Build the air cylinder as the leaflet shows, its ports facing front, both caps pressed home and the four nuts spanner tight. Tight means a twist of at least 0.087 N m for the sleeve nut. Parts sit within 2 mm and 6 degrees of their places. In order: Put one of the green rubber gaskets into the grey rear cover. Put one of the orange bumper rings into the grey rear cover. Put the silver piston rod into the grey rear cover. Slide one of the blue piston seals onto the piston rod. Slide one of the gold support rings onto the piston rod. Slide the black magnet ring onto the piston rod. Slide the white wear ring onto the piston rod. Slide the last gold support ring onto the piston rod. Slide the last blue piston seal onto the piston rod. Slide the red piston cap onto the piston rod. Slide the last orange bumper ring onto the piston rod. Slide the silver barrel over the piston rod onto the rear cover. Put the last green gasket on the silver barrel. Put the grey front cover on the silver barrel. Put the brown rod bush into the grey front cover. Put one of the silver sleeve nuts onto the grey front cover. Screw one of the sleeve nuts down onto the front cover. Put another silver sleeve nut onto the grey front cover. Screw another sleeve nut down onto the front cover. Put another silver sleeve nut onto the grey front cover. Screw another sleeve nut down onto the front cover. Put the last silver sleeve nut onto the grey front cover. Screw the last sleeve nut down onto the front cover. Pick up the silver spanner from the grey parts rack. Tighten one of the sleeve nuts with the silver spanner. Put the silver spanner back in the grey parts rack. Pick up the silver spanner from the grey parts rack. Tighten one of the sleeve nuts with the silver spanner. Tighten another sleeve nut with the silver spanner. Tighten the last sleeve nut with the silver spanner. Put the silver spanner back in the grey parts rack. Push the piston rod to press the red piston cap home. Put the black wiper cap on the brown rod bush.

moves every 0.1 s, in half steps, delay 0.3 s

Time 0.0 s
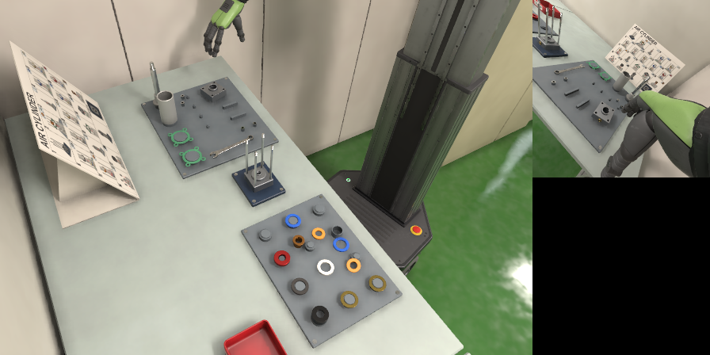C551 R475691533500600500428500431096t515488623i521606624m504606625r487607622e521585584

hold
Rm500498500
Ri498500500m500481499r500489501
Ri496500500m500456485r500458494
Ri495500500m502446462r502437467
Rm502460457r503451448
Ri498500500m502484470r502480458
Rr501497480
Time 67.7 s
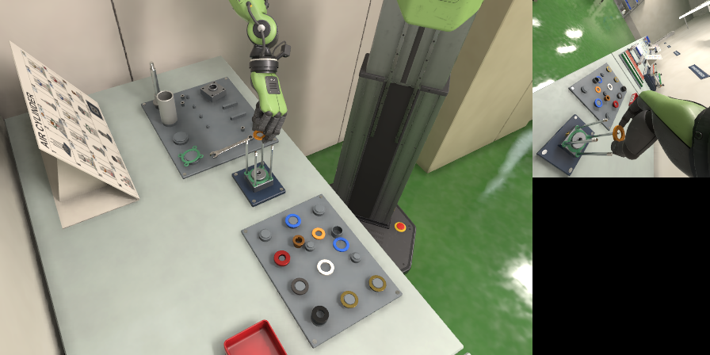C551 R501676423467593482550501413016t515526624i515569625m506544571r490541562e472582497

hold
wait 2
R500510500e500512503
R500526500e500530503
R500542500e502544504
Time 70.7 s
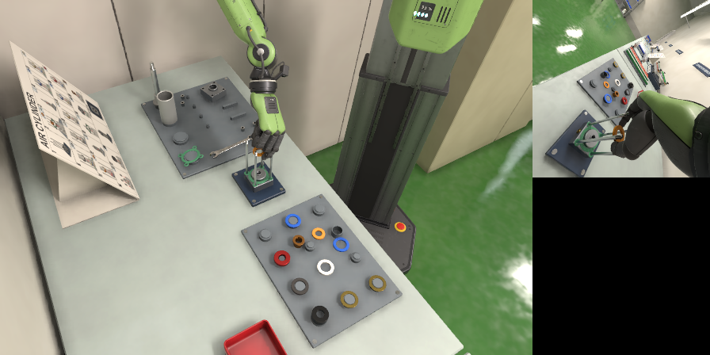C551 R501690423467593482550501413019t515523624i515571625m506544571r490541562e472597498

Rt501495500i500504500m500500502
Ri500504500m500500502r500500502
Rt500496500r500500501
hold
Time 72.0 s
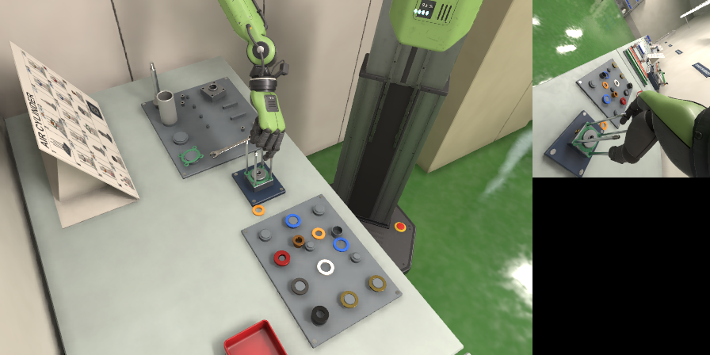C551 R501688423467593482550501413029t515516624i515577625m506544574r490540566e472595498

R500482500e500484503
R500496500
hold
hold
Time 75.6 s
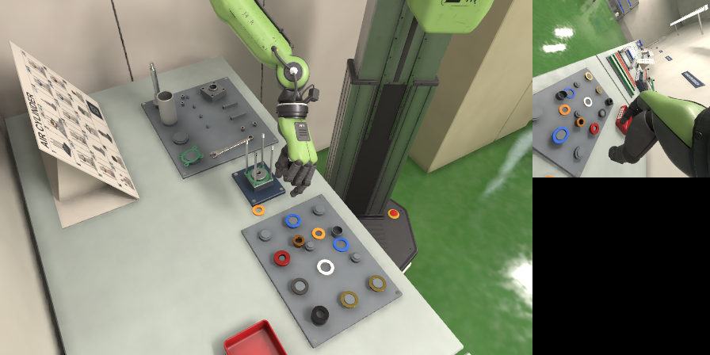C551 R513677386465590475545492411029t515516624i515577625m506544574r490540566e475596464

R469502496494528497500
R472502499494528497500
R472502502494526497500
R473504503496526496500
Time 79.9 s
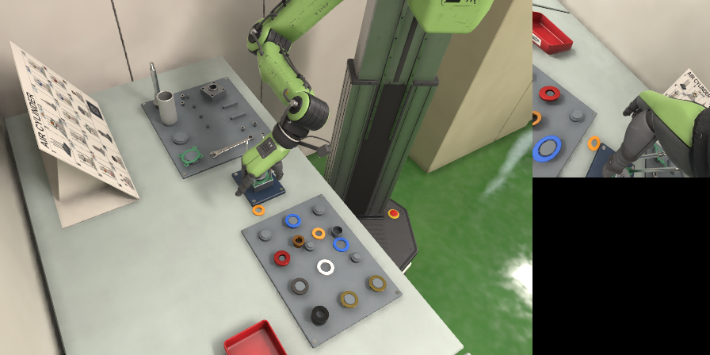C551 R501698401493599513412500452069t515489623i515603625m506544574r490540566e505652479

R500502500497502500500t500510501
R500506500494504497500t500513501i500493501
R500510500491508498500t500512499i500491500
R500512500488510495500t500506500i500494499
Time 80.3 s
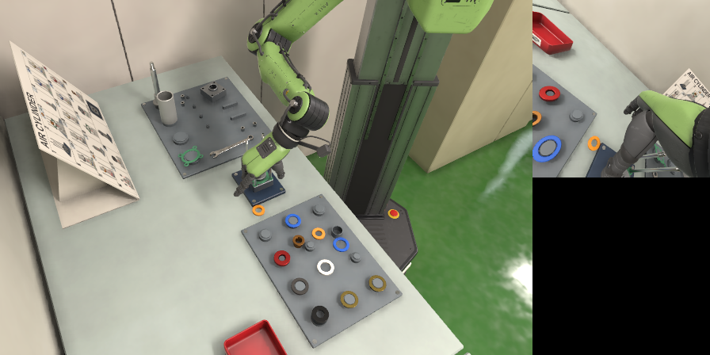C551 R501698401493599512412500452067t515490624i515601625m506544574r490540566e505652479

R500514500487512494500t500505496i500496498
R500514500488512495500t500507490i500493489
R500512500491508495500t501511484i501489483
R501508499493504496500t501510486i501490484
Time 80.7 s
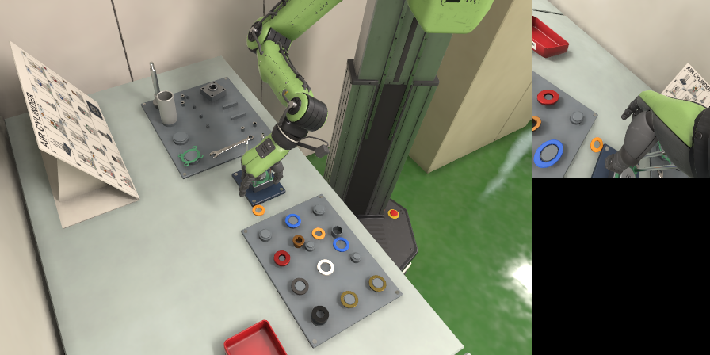C551 R501700401497600506409499458048t515504624i515590626m506544574r490540566e505651481

R500504500t500505492i500498492
Rt499500500i499502500
R500500500500502500500t500501500i500499500
hold
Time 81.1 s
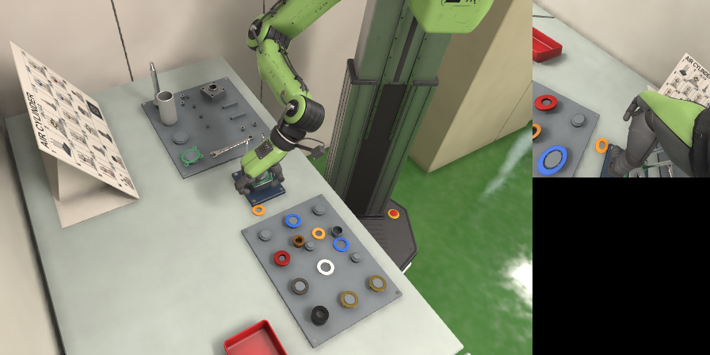C551 R501702401500600500407500462029t516516608i516577609m506544574r490540566e505651483

R501500499500500500500
Ri500499499
R500496500500502500500
R500490500501506501500
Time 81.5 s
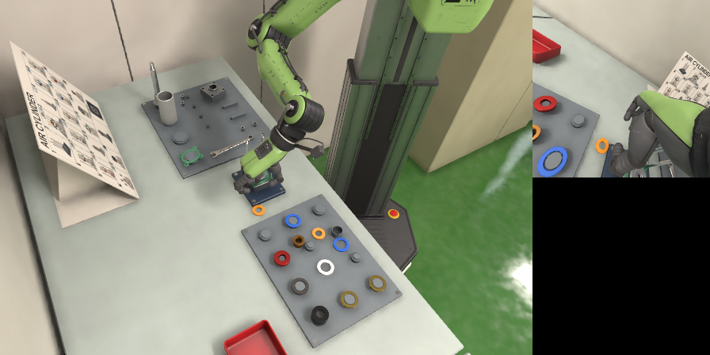C551 R501702401500600500407500463028t516517607i516577608m506544574r490540566e505651482

R500484500504510501500
R501480501504514501500
R503482500503512500500
R501488501501508501500
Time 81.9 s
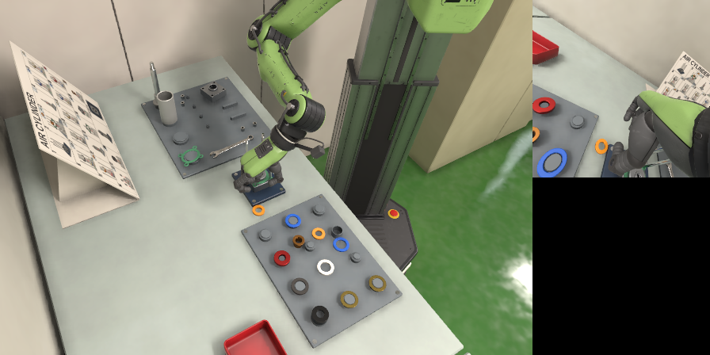C551 R501700401499600501406500467027t516518607i516576607m506544574r490540566e505652481

R500494500501504501500
R499496501
hold
R500500500
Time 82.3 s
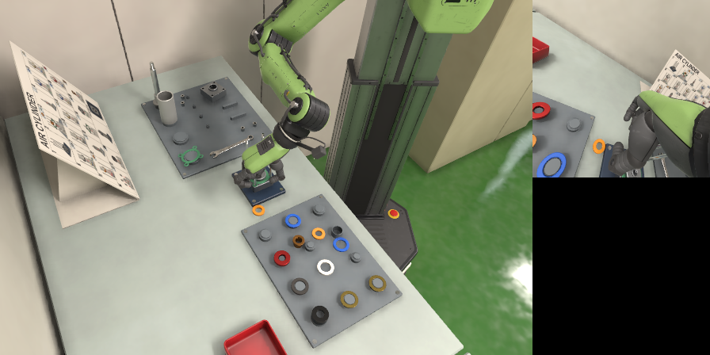C551 R501698401499600502404500473027t516518607i516576607m506544574r490540566e506653479

hold
R501508499e500510500
R500524500e500524500
R500540500e500540500
R500552500e501546501
R503560500e504550501
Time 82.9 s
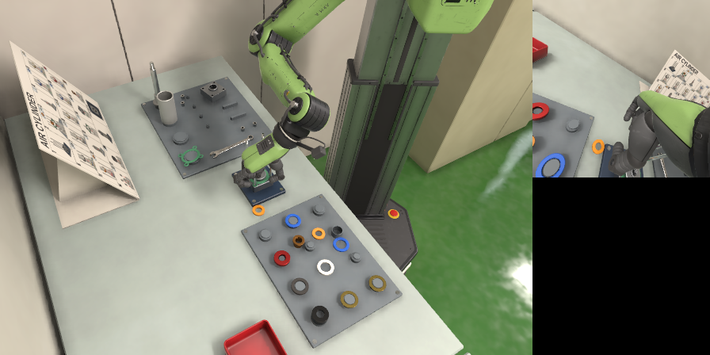C551 R501699401499600502404500473027t516518607i516576607m506544574r490540566e506655479

R503556500e504548501
R503550500e501546501
R501546499e500546500
R500540500e499544499
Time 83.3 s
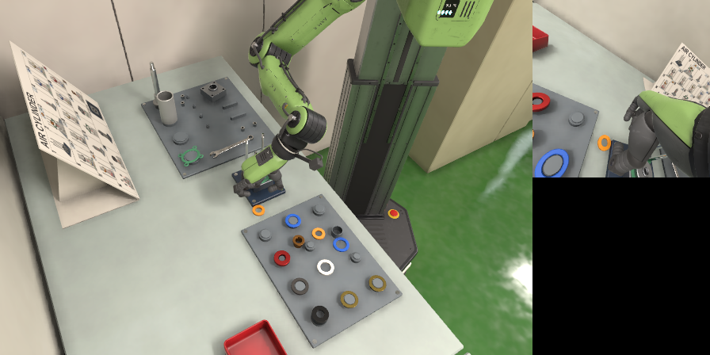C551 R501710401500600503404500473027t516518607i516576607m506544574r490540566e506665479

R500526500e497538497
hold
hold
hold
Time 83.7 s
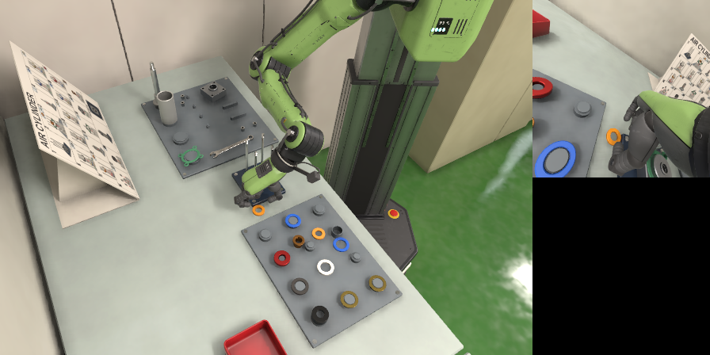C551 R501719401499600503404500473027t516518607i516576607m506544574r490540566e506674479

hold
hold
R500504500
R500514500e501512501
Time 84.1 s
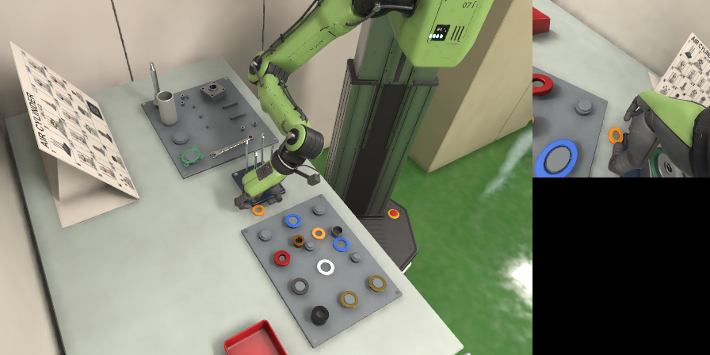C551 R501719401499600502404499473027t516518607i516576607m506544574r490540566e506675478

R501526501e500526500
R503532500e500534500
R501524499e501526499
Re501510499
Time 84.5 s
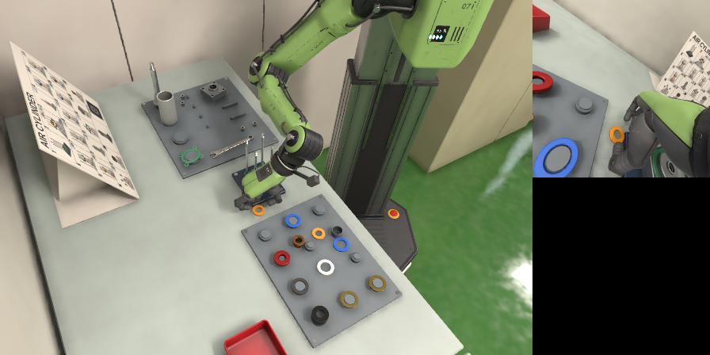C551 R501722401499600503404500473027t516518607i516576607m506544574r490540566e506677479

hold
hold
hold
Rt500503500i500498501
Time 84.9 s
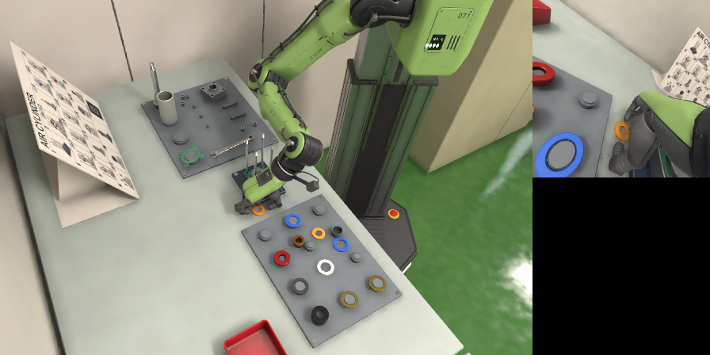C551 R501725401499600502404500473027t516518607i516576607m506544574r490540566e506681478

Rt501505500i501495501
hold
Ri500495500
Ri500495500
Rt500501500i501495500
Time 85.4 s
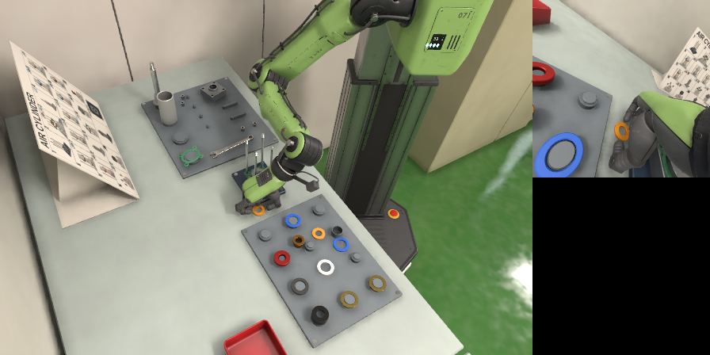C551 R501725401499600502404500473021t517522607i517572608m506544574r490540566e506681478

Rt500503499i501495500
Rt500504500i500495501
Rt500502500i499500500
R500498500t500501499i500498499
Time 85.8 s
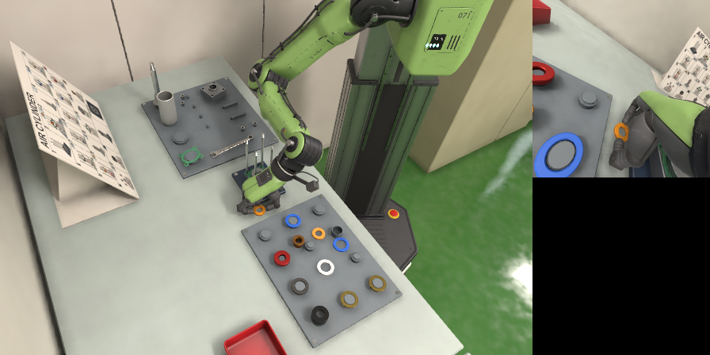C551 R501725401499600502404500473016t517524606i518566607m506544574r490540566e506681479

R500488500t500503498i501496498m500500497r500500497e501484501
R500470500e501468501
R500458500t500503499i501495498m500500497r500500497e500458500
R500460500m500500497r500500497e500458500
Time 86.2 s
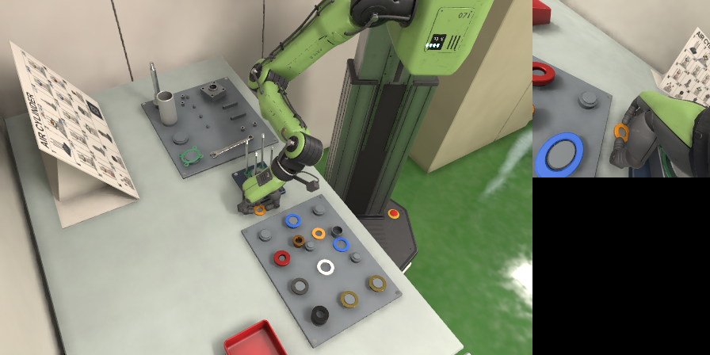C551 R501725401499600503404499473015t517525606i517566608m506544574r490540566e506681478

R500474500m500500497e501470501
Rm500500497r500500497
hold
Rm500500497r500501498
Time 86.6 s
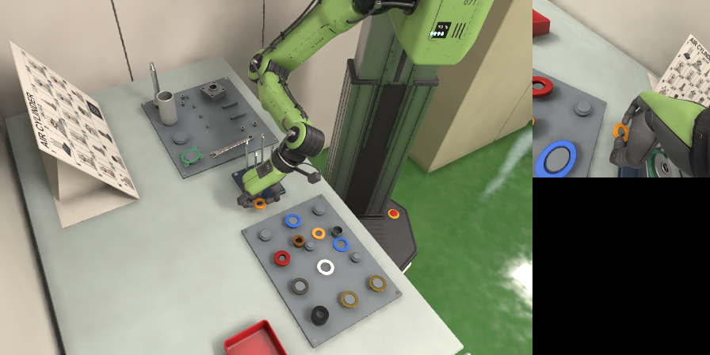C551 R501717401499600502404500473014t518526607i518566608m506544569r490540561e506672479

hold
hold
R500496500m500501499r500501499
R500484500e500484500
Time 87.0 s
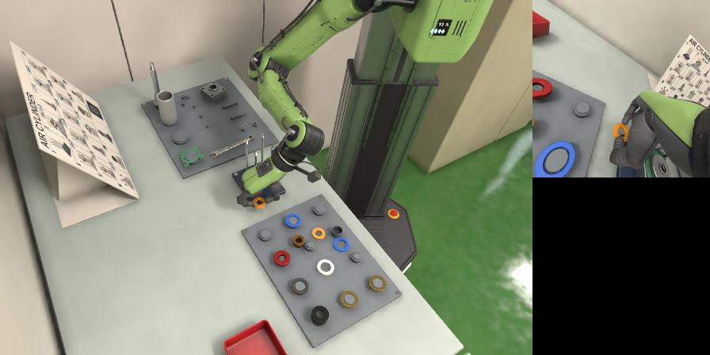C551 R501717401499600503404500473014t518526607i518566608m506544565r490541558e506672479

R500466500e500468500
R500452500e499456499
R500446500e497454497
R500448500e499454499
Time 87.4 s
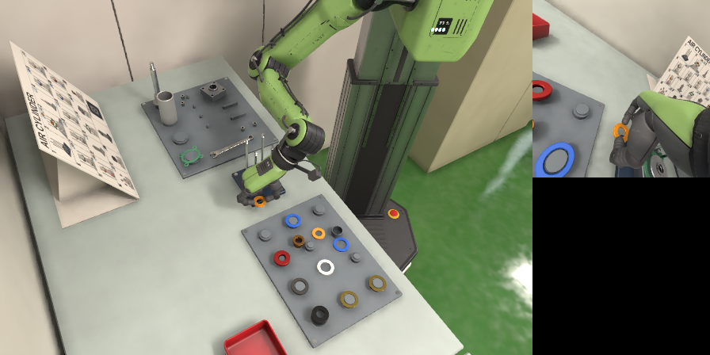C551 R501713401499600502404500473015t518526607i518566608m506545564r490542558e506669478

R500454500e500454500
R500466500e503456503
Re503474503
hold
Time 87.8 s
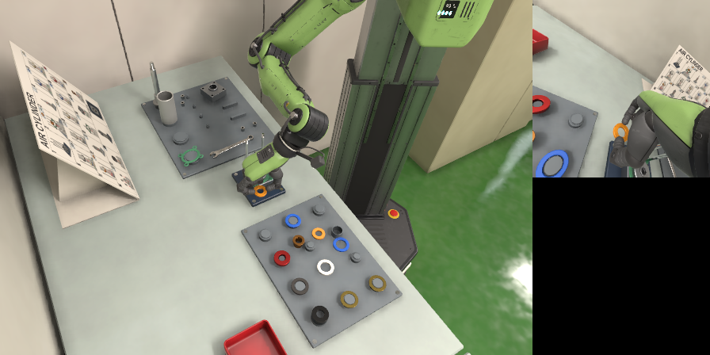C551 R501702401498600502404499473015t518526607i518566608m506545564r490542558e506659478

hold
R500498500
hold
hold
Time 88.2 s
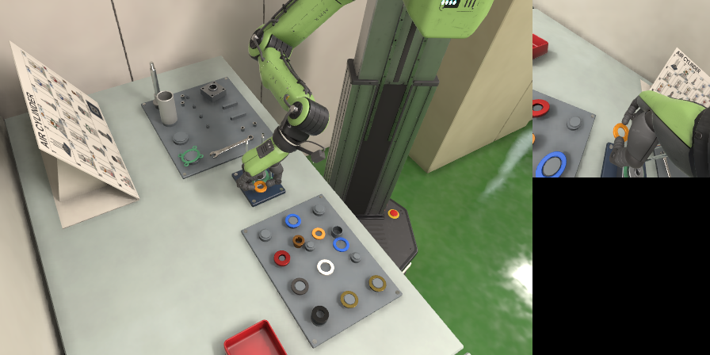C551 R501701401499600503404500473015t518526607i518566608m506545564r490542558e506656479

R508502500501496499500
R514504499501492496500
R524508497501484496500
R531512498503478494500
R538514499504476493500
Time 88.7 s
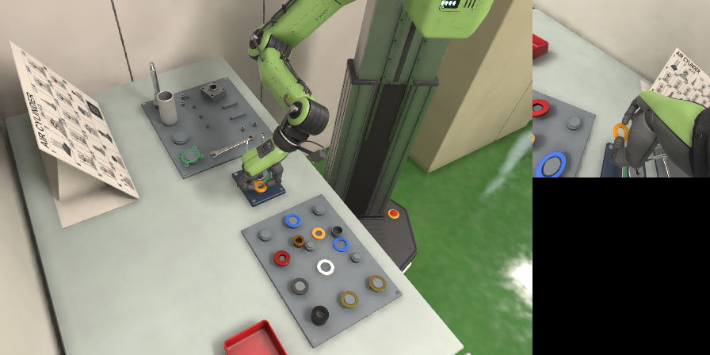C551 R502701401500600503404500471015t518526607i518566608m506545564r490542558e507656479

R544514499504474493500
R544512499501472493500
R544512499501470493500
R544510499500470494500
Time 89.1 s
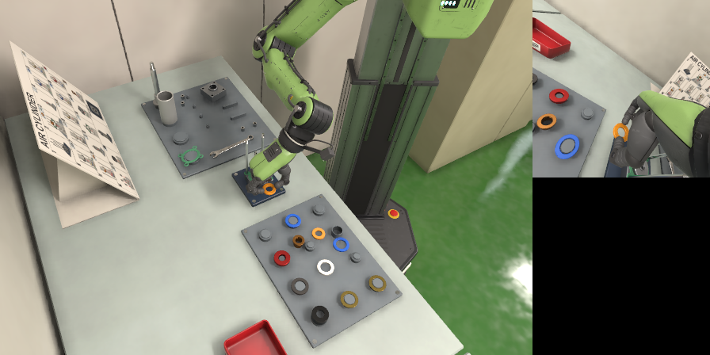C551 R508703401503600505410505457015t518526607i518566608m506545564r490542558e510659481

R544510499500472494500
R544508499498472496500
R545508498498470496500
R545504498497470497500
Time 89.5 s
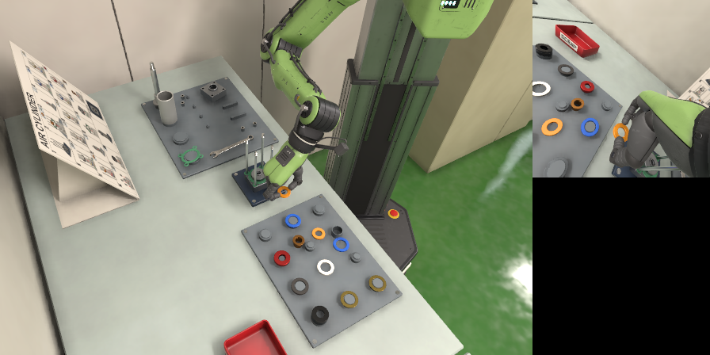C551 R517705400505600507421508439015t518526607i518566608m506545564r490542558e515661485

R544502499497472497500
R544500499496472499500
R542500498496472499500
R541500496494474500500
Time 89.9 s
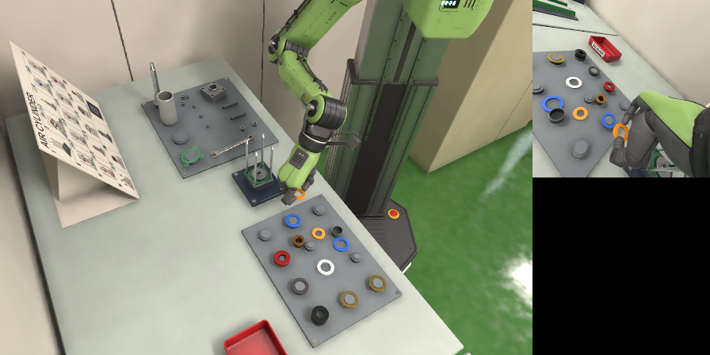C551 R526707400506600507436509424015t518526607i518566608m506545564r490542558e520663488

R538498497493476499500t498502498
R531498498494480500500
R521498500497486500500
R513500501497492500500
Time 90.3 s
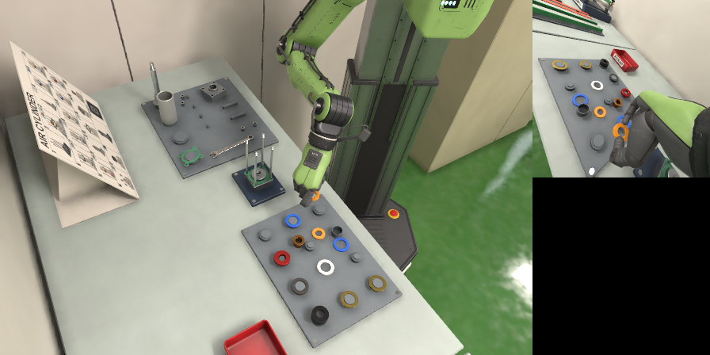C551 R534707400505600505450507413015t518526607i518566608m506545564r490542558e525665490

hold
hold
hold
hold
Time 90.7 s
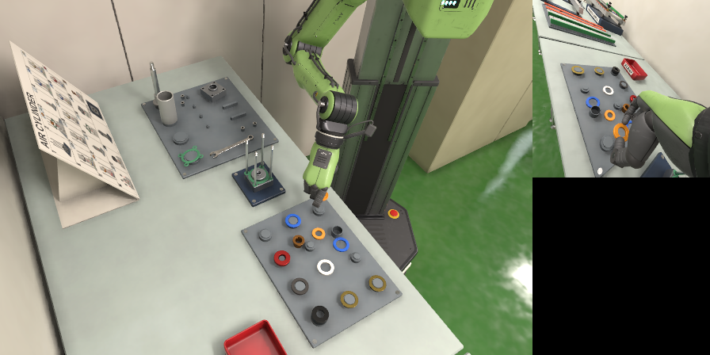C551 R538706399504600502460504408015t517526607i518566608m506545564r490542558e528666492

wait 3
R501504499
R501516499e503516500
R500532500e501534499
R501544501e500546500
R501544501e500546500
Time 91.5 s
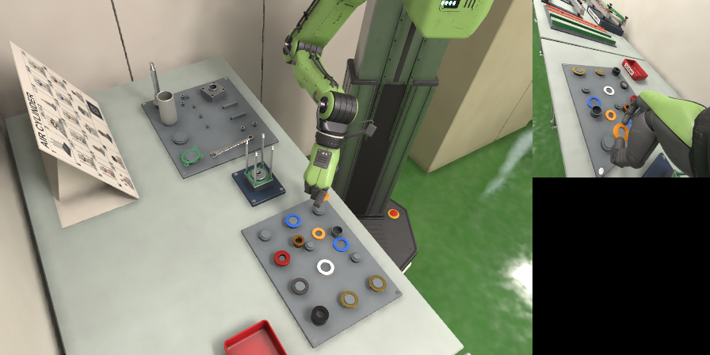C551 R539707399505600502460504408015t517526607i518566608m506545564r490542558e529666493

R500534500e501536499
R500516500
hold
hold
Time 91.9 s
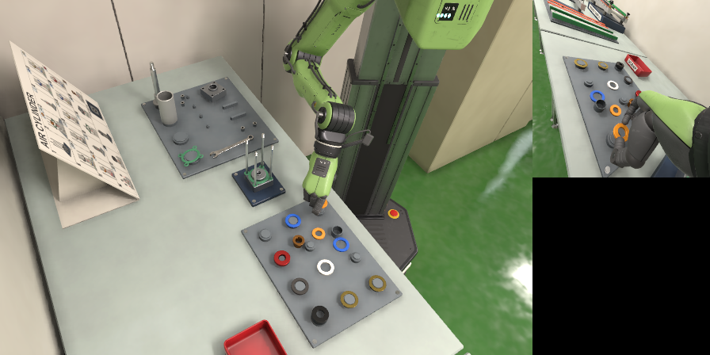C551 R539715399505600502460504408015t517526607i518566608m506545564r490542558e529674493

hold
R500502500
hold
R500500503
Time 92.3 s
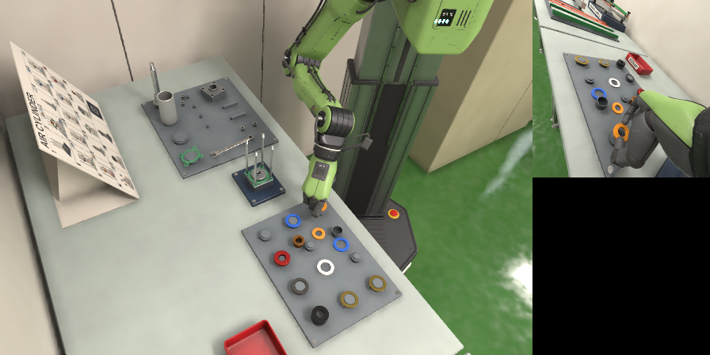C551 R539717399505600502460503408015t517526607i518566608m506545564r490542558e529676493

R499500504
hold
hold
hold
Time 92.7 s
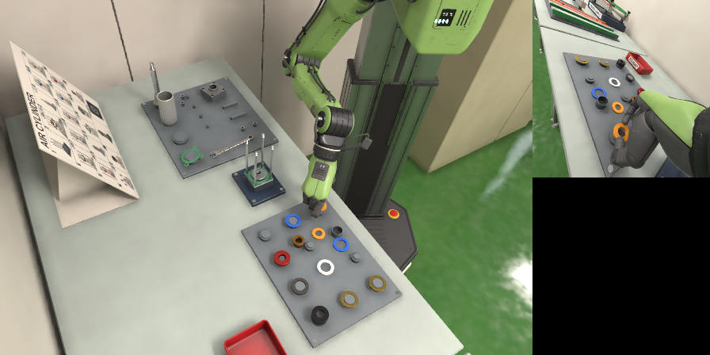C551 R538717400505600502460504408015t517526607i518566608m506545564r490542558e528676493

R500504500
R500512500e501514499
R500518500e501522499
R501516499e501520499
hold
